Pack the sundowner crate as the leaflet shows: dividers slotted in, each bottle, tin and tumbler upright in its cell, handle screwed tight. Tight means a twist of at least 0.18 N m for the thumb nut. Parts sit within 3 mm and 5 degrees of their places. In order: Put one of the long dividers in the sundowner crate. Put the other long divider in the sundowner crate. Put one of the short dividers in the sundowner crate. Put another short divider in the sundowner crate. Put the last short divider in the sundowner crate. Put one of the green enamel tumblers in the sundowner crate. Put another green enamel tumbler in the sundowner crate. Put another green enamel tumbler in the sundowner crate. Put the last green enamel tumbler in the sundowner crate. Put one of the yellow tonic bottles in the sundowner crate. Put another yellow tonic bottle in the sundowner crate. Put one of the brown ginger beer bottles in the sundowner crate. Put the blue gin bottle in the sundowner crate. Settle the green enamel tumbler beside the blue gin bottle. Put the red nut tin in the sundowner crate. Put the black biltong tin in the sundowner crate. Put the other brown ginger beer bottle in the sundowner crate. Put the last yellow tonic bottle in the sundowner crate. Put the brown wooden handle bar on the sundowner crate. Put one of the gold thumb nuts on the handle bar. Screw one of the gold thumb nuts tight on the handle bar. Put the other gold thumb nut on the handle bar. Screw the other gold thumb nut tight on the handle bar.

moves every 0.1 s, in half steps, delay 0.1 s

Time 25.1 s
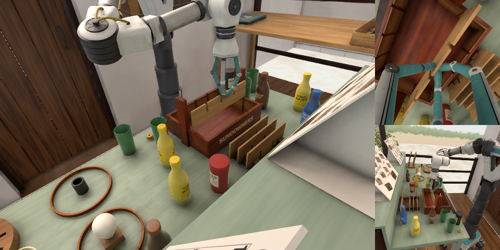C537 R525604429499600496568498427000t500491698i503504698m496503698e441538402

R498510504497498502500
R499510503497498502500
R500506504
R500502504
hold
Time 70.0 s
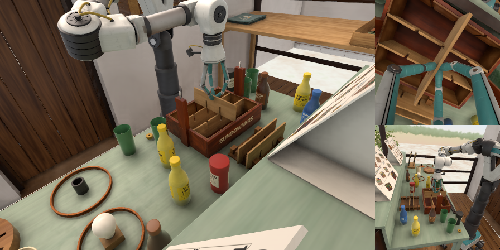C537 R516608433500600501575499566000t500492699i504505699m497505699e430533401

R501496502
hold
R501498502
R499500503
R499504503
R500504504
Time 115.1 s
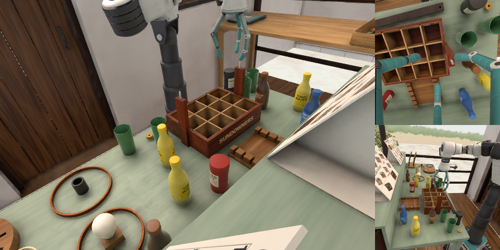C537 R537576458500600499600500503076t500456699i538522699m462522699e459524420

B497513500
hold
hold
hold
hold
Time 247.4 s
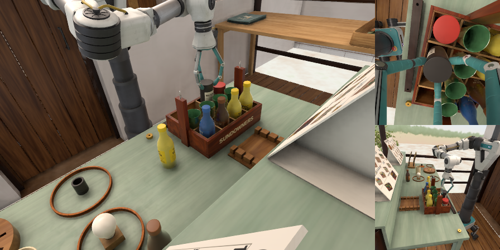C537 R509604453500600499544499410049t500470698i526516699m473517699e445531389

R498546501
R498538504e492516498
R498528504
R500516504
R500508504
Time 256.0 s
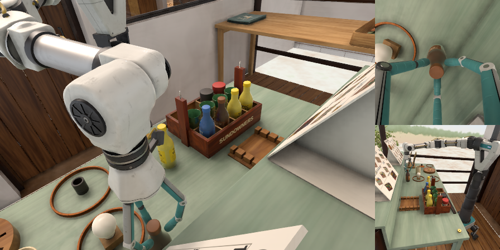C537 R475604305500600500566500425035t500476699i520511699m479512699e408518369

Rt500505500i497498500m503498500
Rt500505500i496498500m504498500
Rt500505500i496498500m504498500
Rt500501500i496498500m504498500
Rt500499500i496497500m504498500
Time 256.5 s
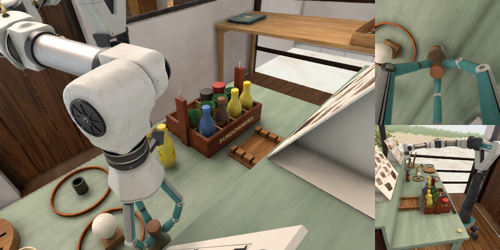C537 R475604305500600500566500425022t500482700i514508700m484509700e408518369

Rt500508498i491495497m509495497
Rt500522492i477487489m523486489
R499498506t500533486i464479480m536479480
Rt500533485i462477478m538477479
hold
R498496504t500531487
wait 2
R499482506
R498468508
R496446509
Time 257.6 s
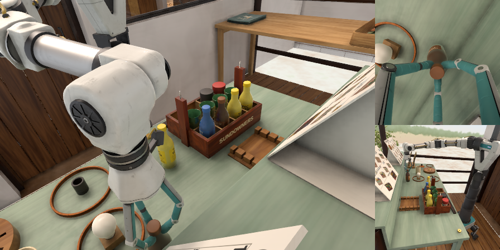C537 R475604305500600500566500425017t500485698i511508699m487509699e408518369

R497432514
R497424518
R504424526
R513424544
R522424566e485474495
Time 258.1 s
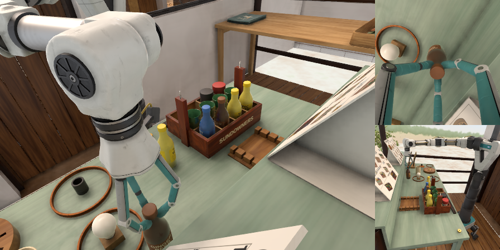C537 R475592307500600499566500425017t500485698i511508699m487509699e403513368

R533426585t500530487i463475478m537476479
R537430595
R541438597
R540440595
R540438595
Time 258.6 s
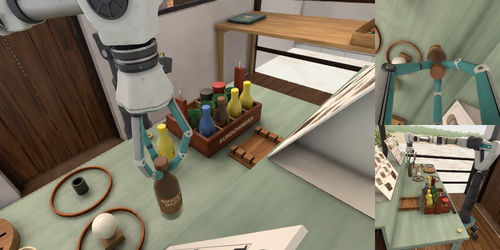C537 R482577324500600499566499425017t500485698i512508699m487509699e400508367

R538436596e517482501
R541434597
R542436599
R543442600
R543446600e535486504
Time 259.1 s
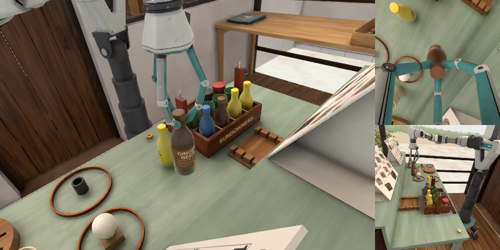C537 R490566342500600499566499425017t500485698i512508699m487509699e403505367

R541452604
R538458608
R538466611
R540474611t500530488i463475478m537475479e546492509
R541482613
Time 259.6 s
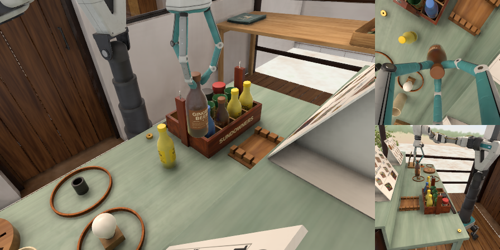C537 R501555367500600499566499425017t500485698i512508699m487509699e411503368

R541486613
R542486610
R541488609e556492519
R538488611e549474519
R527488613e545470519
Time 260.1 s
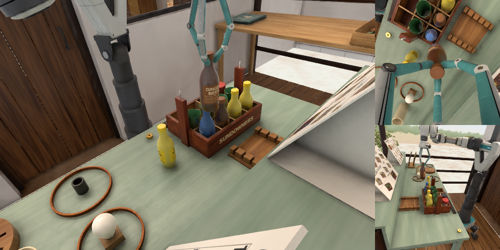C537 R510553391500600499566500425017t500485698i511508699m487508699e424501372

R510492611
R492498608
R473500601e512500504
R463498596
R455500591
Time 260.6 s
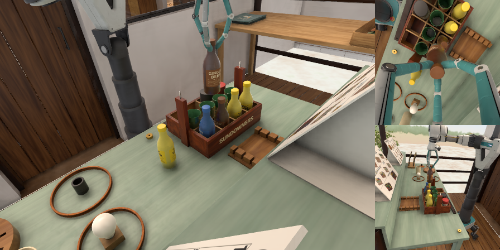C537 R512553414500600499566500425017t500485698i511508699m487508699e432498375

R451504589
R455512579
R459522567
R464532555i464474477m537475478e497512499
R466538547
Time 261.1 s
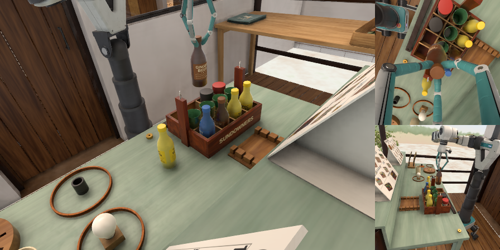C537 R503555432500600499566499425017t500485698i511508699m487508699e433499376

R467542539
R472548534
R480548524
R488548515
R495546510
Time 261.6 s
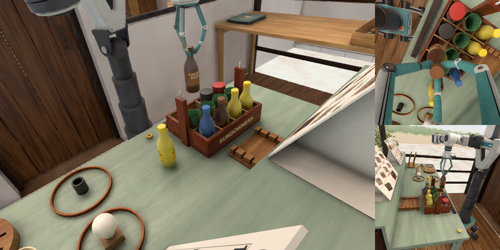C537 R496566440500600499566500425017t500485698i512507699m487508699e433504376

R497546507
R499546506
R500544504
R499538503e494518494
R499526503
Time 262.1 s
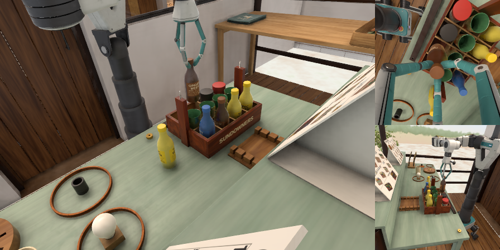C537 R496577441500600500566500425017t500485698i512507699m487508699e432510377

R497514502
hold
hold
hold
hold
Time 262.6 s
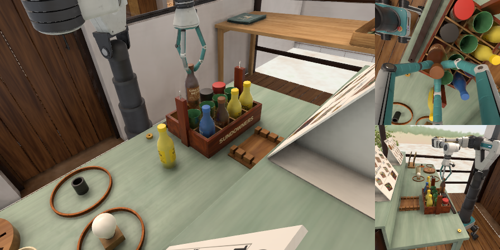C537 R495581441500600500566500425017t500485698i512507699m487508699e432512376

hold
R501498502
hold
Rt500530488i464474478m536474478
hold
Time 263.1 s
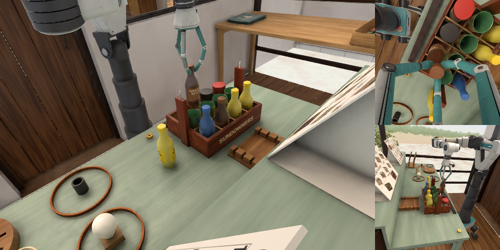C537 R496581441500600500566500425017t500485698i512507699m487508699e432512376

hold
R500498504
R503502505
R503510505498500501500
R503516505
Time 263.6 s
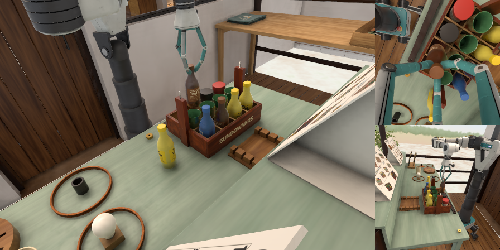C537 R496582441500600500566500425017t500484699i511507699m486507699e432512376

R500522504
R499524503
R498530501
R501532502499500498500
R501538502
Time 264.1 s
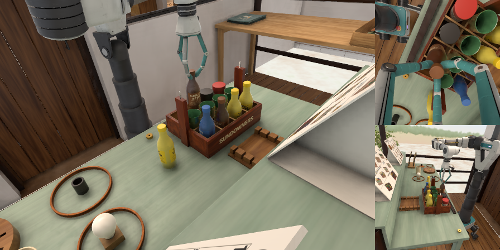C537 R496587441499600499566500425017t500484699i511507699m486507699e433515377

R498542501
R498546501
R498544501
R498536501
R499526503
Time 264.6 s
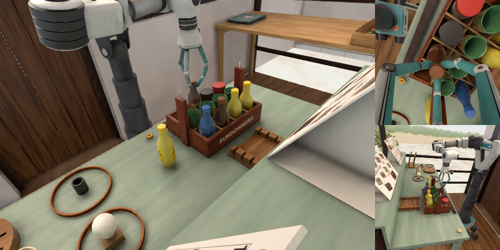C537 R497598440500600499566499425017t500484699i511507699m486507699e432521378

R498514504
R498508504
hold
hold
hold
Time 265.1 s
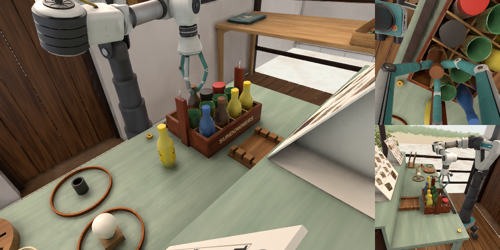C537 R497602440500600499566499425017t500484699i511507699m486507698e431523378

R499496506
hold
R500496507
R499498506
hold
R498500504
hold
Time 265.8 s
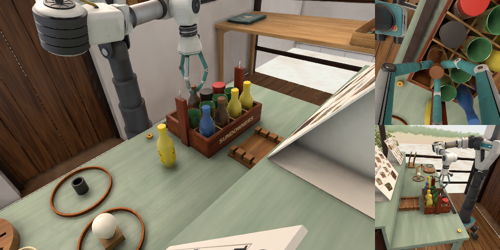C537 R496602441500600499566499425017t500484699i511507698m486507698e432523379

hold
R499504503t500515495i481486491m519487491
Rt500499500i500500501m500500501
Ri501500500m499500500
Rt500499500i501501500m499501500
Rt500499500i501500499m499500499
Rt500497500i502501500m499500500
Rt500491500i510505500m493504500
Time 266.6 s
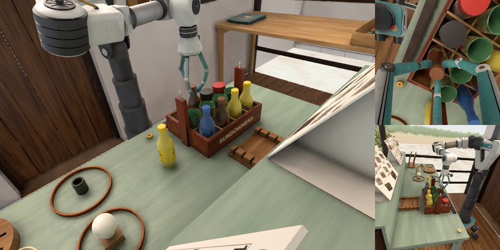C537 R496603441500600499566499425023t500482699i514508699m483509699e432524379

Rt500486500i514508500m486508500
Ri512507500
Rm494504500
Rt500498501
hold
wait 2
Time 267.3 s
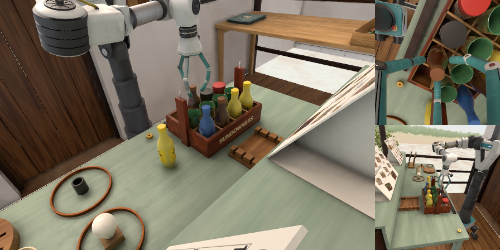C537 R496603441500600499566499425054t500466700i528516699m470517699e431524379

R499490503
R499484503
R499474503
R500466500
R501456497
R498448497
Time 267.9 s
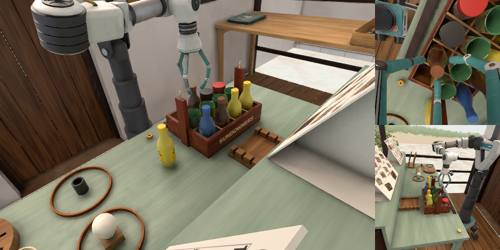C537 R496599441500600499566499425054t500466700i528516699m470517699e432522378

R496434493
R493422488
R490414476
R483418461
R471438431
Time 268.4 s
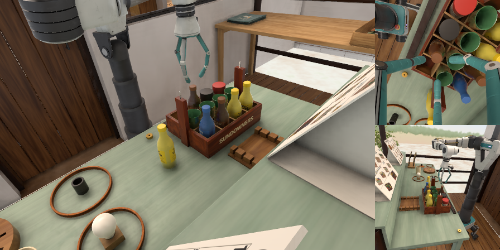C537 R496585438500600499566499425054t500466700i528516699m470517699e430515376

R461460406
R452476391
R448482389
R448488389
R449494390501500502500
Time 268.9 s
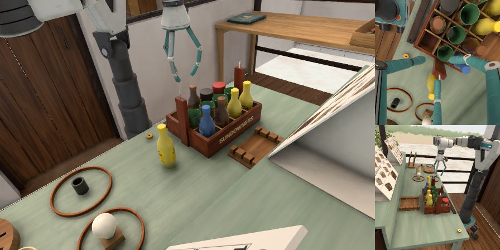C537 R487576418500600499566499425054t500466700i528517699m470517699e411509369

R451504394
R454516402
R457534414
R460546428
R467558438
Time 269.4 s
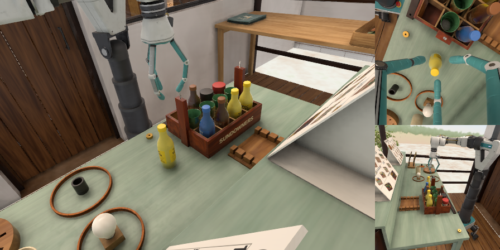C537 R477578394500600500566500425054t500466700i528517699m470517699e391508366

R472564451
R481562465
R488556481
R493548493
R496546500
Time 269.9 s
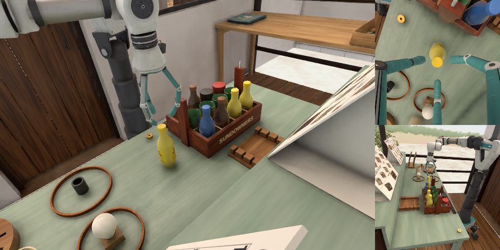C537 R471592383499600500566501425054t500466700i528517699m470517699e383511367

R498546501
R500546504
R500538504
R500528504
R499514503499500498500
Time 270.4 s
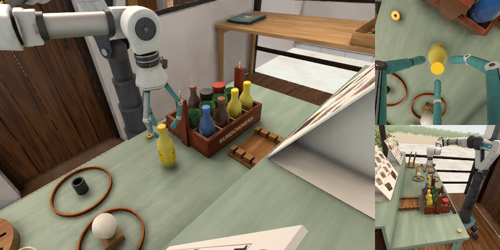C537 R471601383499600500566500425054t500466700i528517699m470517699e383514367

R499506503
hold
hold
hold
R499496506t500502500i499499501m502499501
Rt500505499i496497500m505497500
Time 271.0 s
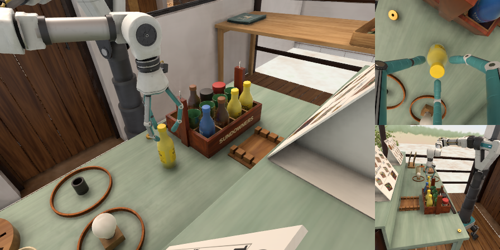C537 R471604383500600500566500425054t500467700i528517699m470517699e383515368

R499496506t500515496i482490495m518490495
Rt500504500i497498500m503498500
Rt500502501i498499501m502499501
Rt500500502i501501503m499500503
Rt500504501m503498501
